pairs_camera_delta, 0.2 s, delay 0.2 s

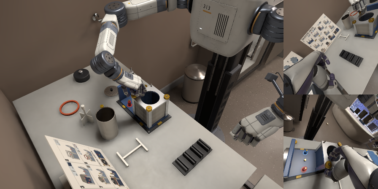R -35 -2 906, 4 70 71, 100 -9 3, 36, tips 15 21 124, 24 72 125, 6 73 125, -10 40 66, -21 39 59. L 334 142 658, 4 70 71, 97 -20 15, 20, tips 17 -23 106, 17 -72 108, 6 -44 74, -10 -40 66, -22 -39 59. Base. Camera 1678, -3 -70 -71

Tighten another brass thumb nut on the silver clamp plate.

R: position x=+0 y=+4 z=+4 rotation rx=+0.2 ry=+0.0 rz=+0.3 grip=-10 thumb thumb_x=+0 thumb_y=+4 thumb_z=+0 index index_x=+0 index_y=-6 index_z=+0 middle middle_x=+0 middle_y=-7 middle_z=+0 ring ring_x=+0 ring_y=+0 ring_z=+0 little little_x=+0 little_y=+0 little_z=-1 | L: position x=+0 y=+1 z=+0 grip=-1 thumb thumb_x=+0 thumb_y=+0 thumb_z=+1 index index_x=+0 index_y=+0 index_z=+0 middle middle_x=+0 middle_y=+1 middle_z=+0 ring ring_x=+0 ring_y=+0 ring_z=+0 little little_x=+0 little_y=+0 little_z=+0 | base forward=+0 left=+0 turn_left=+0.0
